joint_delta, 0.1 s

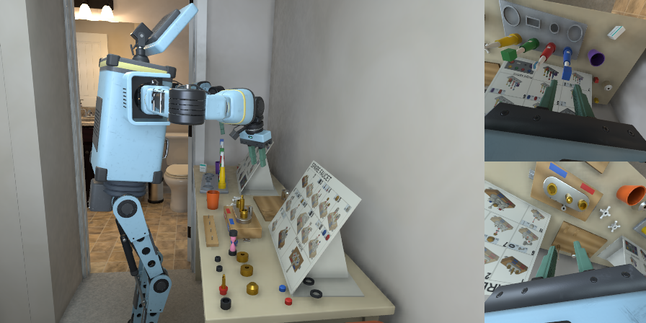R joints 97 93 -91 126 -95 74 -166, 345 -424 1046, 24 9 -97, -34 94 0, 33. L joints 100 44 -90 105 86 -83 38, 476 197 1068, 16 -7 -98, 39 92 0, 31. Torso joints 515. Base. Camera -262 -1452 1317, 45 86 -22, 89 -46 4

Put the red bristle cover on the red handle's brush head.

R500498500497500500500500 L499498500496500501498500 B502500495
